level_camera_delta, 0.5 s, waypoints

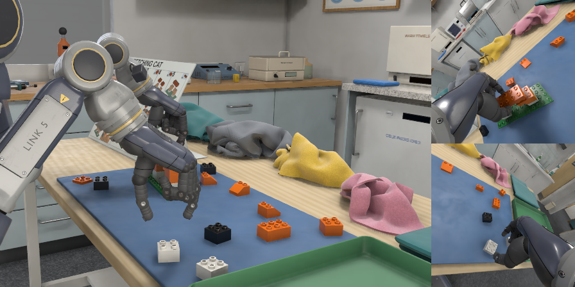R -65 254 682, 0 100 0, 99 0 16, 27, tips 15 18 124, 15 76 125, 6 44 75, -10 40 66, -22 39 60. L -99 239 1042, 0 100 0, -91 1 -41, 15, tips 15 -25 124, 15 -67 126, 7 -44 63, -10 -43 56, -22 -42 50. Base. Camera 338, 0 22 98, 100 -2 0

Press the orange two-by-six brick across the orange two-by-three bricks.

R500500500500500500501t500499500i500500500m500500500r499500500l500499500 L498502500500500500485t501490498i501511497m500500500r500501500l501501501 B500500500
